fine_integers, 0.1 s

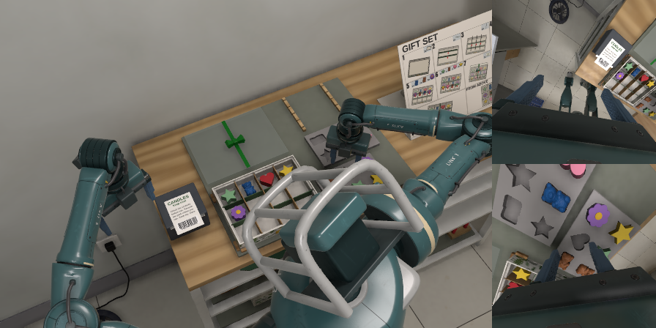R 323 -419 935, 0 0 -100, -90 -43 0, 56. L 477 158 1189, 0 0 -100, 0 -100 0, 110. Base. Camera -156 323 2147, 46 -36 -81, -69 -72 -7
32321,-41885,93513,-26560,16772,-8,5611,47724,15828,118887,31400,27,0,11000,0,0,0

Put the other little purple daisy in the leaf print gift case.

30369,-46274,92720,-26603,16812,5,5611,47728,15828,118890,31407,27,6,11000,-2,-4,0
